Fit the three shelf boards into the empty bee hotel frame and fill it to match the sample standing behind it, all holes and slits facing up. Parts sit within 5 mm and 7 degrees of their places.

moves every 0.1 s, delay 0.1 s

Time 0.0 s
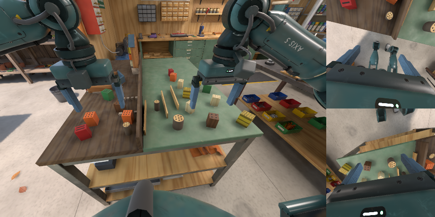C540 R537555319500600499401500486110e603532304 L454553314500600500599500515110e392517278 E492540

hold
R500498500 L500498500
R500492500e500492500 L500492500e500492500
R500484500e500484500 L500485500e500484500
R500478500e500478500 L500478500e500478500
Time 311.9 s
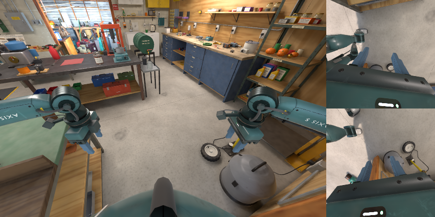C540 R569602315500600500499500600052e626549274 L432602314500600500498500600065e373539268 E500540

B571498573
B568499570
B566499567
B564498566
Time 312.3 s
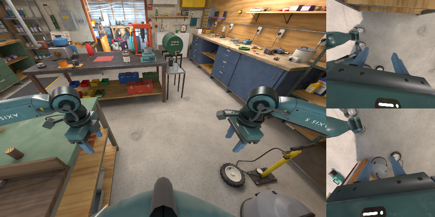C540 R569602315500600500499500600052e626549274 L432601314500600500498500600065e373539268 E500540

B560498562
B558498559
B555498556
B551498552
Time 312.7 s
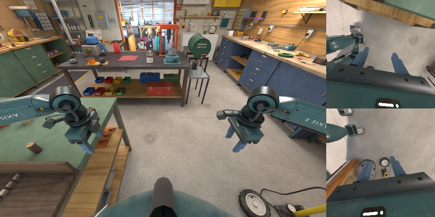C540 R569602315500600500499500600052e627549273 L432601314500600500498500600065e374539268 E500540

B546498548
B542498544
B538498540
B535498536
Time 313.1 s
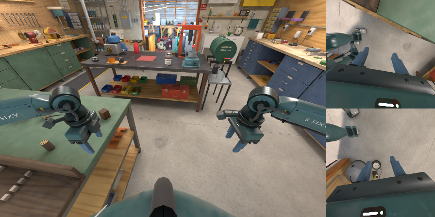C540 R569602315500600500499500600052e627549271 L432602314500600500498500600065e374539268 E500540

B530498530
B525498525
B520499521
B515499516
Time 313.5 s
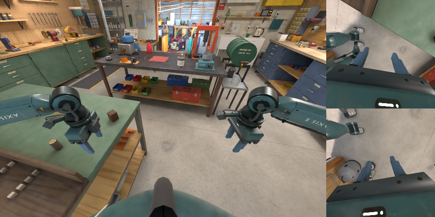C540 R569602315500600500499500600052e627549269 L432602314500600500498500600065e374539268 E500540

B511499511
B506499506
hold
hold
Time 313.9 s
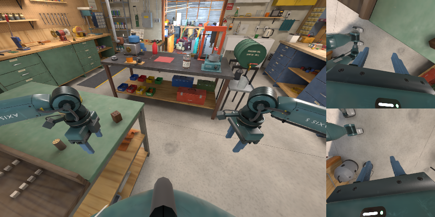C540 R569602315500600500499500600052e628549267 L432602314500600500498500600065e374539267 E500540

hold
B504500500
B510499498
B517498496
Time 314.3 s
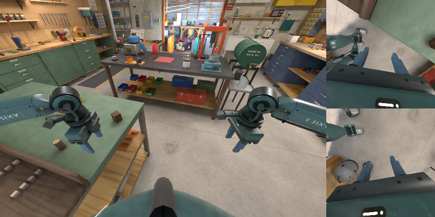C540 R569602315500600500499500600052e628549268 L432601314500600500498500600065e374539269 E500540

B524497494
B531497492
B537496490
B543496488
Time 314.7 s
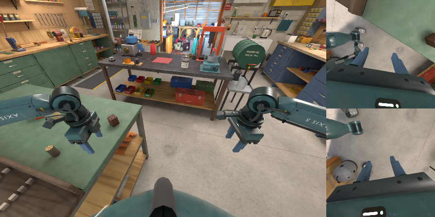C540 R569602315500600500499500600052e628549269 L432601314500600500498500600065e375539271 E500540

B549495487
B554494486
B559493485
B564493483
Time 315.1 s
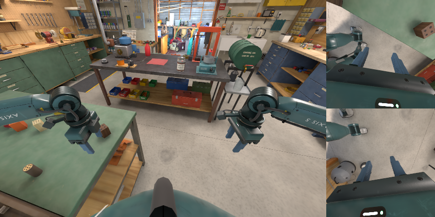C540 R569602315500600500499500600052e628549270 L432602314500600500498500600065e375539272 E500540

B568493482
B571492482
B572492481
B573491481
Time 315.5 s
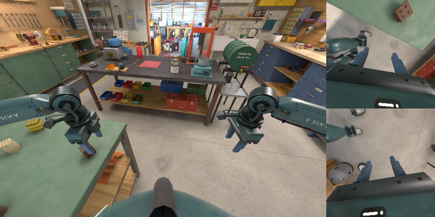C540 R569602315500600500499500600052e628549270 L432602314500600500498500600065e375539272 E500540

B575491480
B575491481
B573492481
B572492481
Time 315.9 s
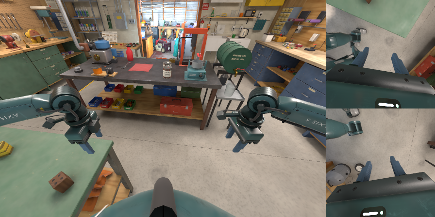C540 R569602315500600500499500600052e628549270 L432602314500600499498501600065e375539272 E500540

B571492481
B567493482
B565493483
B560493484
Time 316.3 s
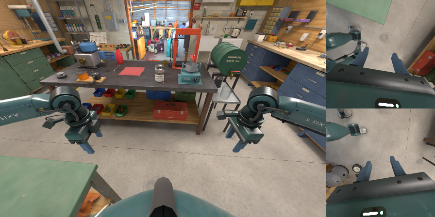C540 R569602315500600500499500600052e628549270 L432602314500600500498500600065e375539272 E500540

B556494485
B551495487
B546495488
B539496490
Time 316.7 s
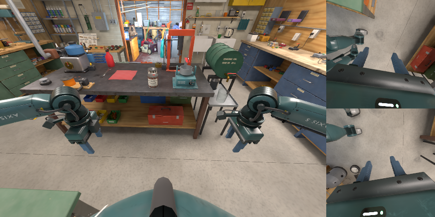C540 R569602315500600500499500600052e628549269 L432602314500600500498500600065e375539270 E500540

B533496491
B526497493
B519498495
B512499497
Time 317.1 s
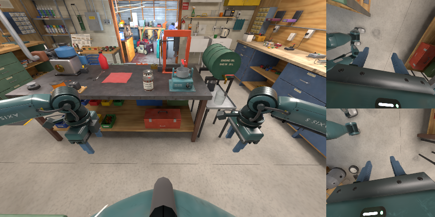C540 R569602315500600500499500600052e628549268 L432602314500600499498501600065e374539268 E500540

hold
B503500502
B506499508
B511498513
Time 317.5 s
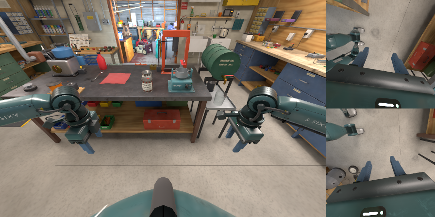C540 R569602315500600500499500600052e627549269 L432601314500600500498500600065e374539268 E500540

B516497519
B521497524
B526496529
B530495534
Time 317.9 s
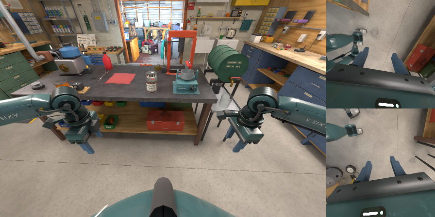C540 R569602315500600500499500600052e627549271 L432601314500600500498500600065e374539268 E500540

B534495540
B538495545
B542494550
B545494553
